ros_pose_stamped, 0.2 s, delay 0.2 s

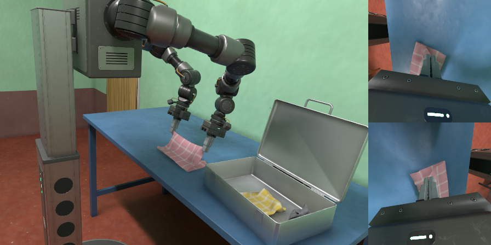R 452 -162 86, -36 3 -93, -93 -4 36, 1. L 442 103 86, -36 -2 -93, 93 5 -36, 2. Base. Camera -268 -1038 541, 54 79 -29, 84 -54 8
right_pose: {position: {x: 0.4516, y: -0.1618, z: 0.0856}, orientation: {x: 0.706, y: -0.684, z: -0.141, w: 0.118}}
right_gripper: {position: 0.0012}
left_pose: {position: {x: 0.4416, y: 0.1025, z: 0.0857}, orientation: {x: -0.675, y: -0.714, z: 0.134, w: 0.129}}
left_gripper: {position: 0.0015}
base: {forward: 0.0000, left: 0.0000, turn_left: 0.000}

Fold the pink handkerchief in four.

right_pose: {position: {x: 0.4591, y: -0.1612, z: 0.0747}, orientation: {x: 0.705, y: -0.681, z: -0.152, w: 0.128}}
right_gripper: {position: 0.0001}
left_pose: {position: {x: 0.4490, y: 0.1030, z: 0.0748}, orientation: {x: -0.674, y: -0.712, z: 0.143, w: 0.136}}
left_gripper: {position: 0.0000}
